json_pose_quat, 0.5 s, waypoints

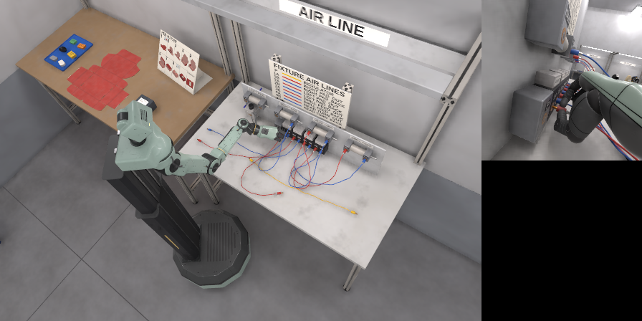R 616 419 49, 61 11 -78, 70 -54 47, 0, tips 21 42 129, 25 67 131, 8 54 76, -13 51 68. Base. Camera 608 -827 1925, -12 50 -86, 99 -2 -15
{"arm": {"position": [0.616, 0.419, 0.049], "rotation": [0.111, 0.821, 0.466, 0.309], "gripper": 0.000, "thumb": [0.021, 0.042, 0.129], "index": [0.025, 0.067, 0.131], "middle": [0.008, 0.054, 0.076], "ring": [-0.013, 0.051, 0.068]}, "base": [0.000, 0.000, 0.000]}

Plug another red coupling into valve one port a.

{"arm": {"position": [0.617, 0.421, 0.049], "rotation": [0.112, 0.821, 0.467, 0.309], "thumb": [0.026, 0.053, 0.123], "index": [0.027, 0.055, 0.124], "middle": [0.008, 0.054, 0.074], "ring": [-0.013, 0.052, 0.067]}}
